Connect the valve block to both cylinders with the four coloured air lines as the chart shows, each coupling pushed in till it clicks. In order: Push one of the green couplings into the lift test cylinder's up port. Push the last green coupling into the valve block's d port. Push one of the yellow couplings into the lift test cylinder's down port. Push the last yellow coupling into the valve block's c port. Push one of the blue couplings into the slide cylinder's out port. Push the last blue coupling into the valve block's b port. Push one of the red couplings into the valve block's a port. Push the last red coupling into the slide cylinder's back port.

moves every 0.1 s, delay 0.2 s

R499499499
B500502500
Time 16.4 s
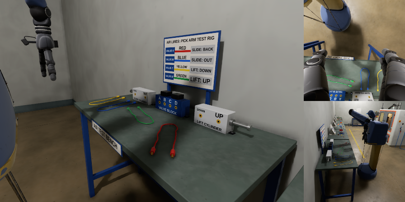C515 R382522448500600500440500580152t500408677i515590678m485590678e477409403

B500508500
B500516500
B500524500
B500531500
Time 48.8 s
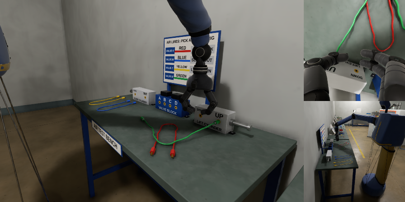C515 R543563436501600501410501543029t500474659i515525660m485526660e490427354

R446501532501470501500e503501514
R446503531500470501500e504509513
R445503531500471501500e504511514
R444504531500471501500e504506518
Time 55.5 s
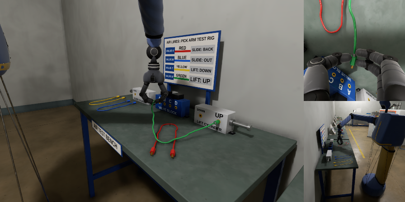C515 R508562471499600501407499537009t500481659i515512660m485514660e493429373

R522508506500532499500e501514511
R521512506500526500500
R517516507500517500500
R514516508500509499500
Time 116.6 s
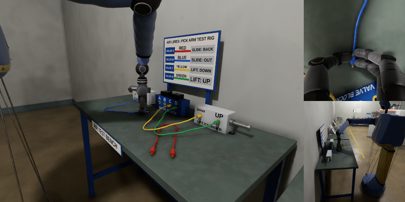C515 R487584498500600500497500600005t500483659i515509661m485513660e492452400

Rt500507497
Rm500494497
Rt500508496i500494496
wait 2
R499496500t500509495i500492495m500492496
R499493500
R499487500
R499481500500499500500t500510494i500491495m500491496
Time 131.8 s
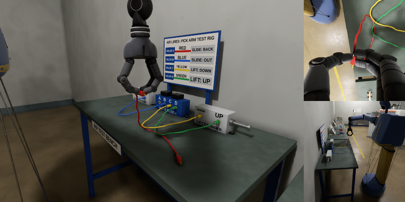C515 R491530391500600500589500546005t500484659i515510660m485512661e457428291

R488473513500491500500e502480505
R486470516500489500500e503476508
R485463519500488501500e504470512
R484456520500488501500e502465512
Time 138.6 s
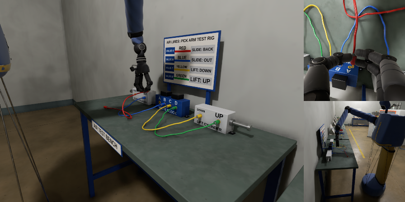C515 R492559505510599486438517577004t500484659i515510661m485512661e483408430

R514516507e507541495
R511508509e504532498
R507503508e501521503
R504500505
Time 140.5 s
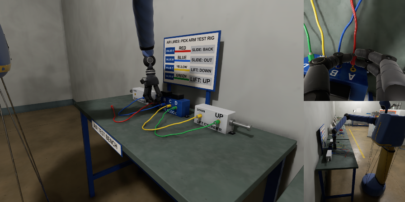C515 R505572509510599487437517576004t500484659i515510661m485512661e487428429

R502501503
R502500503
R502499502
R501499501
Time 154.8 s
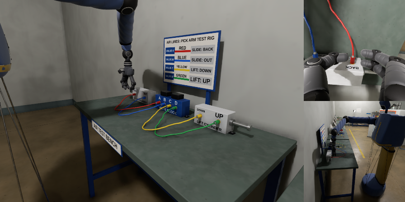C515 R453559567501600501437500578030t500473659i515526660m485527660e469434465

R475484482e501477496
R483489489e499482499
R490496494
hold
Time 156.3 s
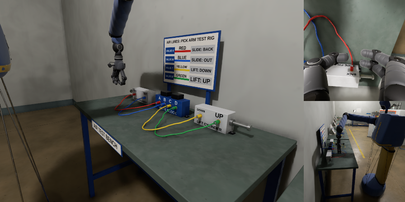C515 R442551558500600501437500578030t500473659i515526660m485526660e471424461

done
